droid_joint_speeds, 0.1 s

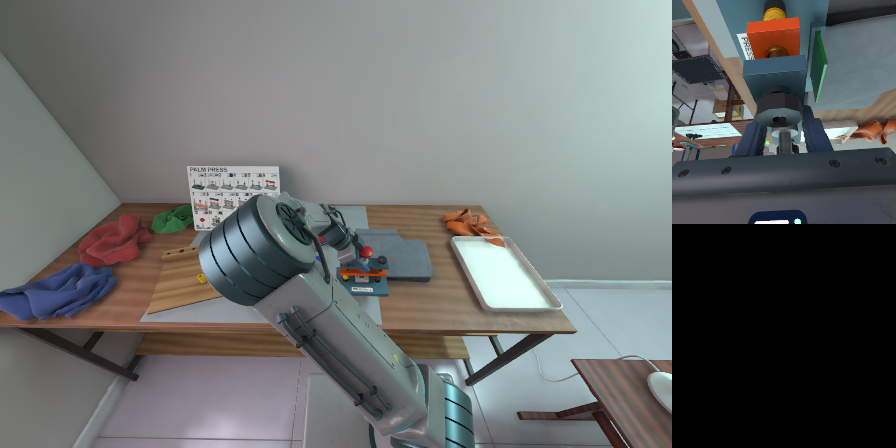R joints -71 40 -59 117 0 51 107, 458 60 978, -1 -58 -82, 100 -2 0, 36. Torso joints 535. Base. Head 0 42. Camera 10 151 1554, 74 0 -67, 0 -100 0

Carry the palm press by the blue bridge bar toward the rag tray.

[-0.31, -0.03, -0.01, 0.10, 0.04, 0.08, 0.21, 0.77, 0.000, 0.000, 0.000, 0.00, 0.00, 0.00]
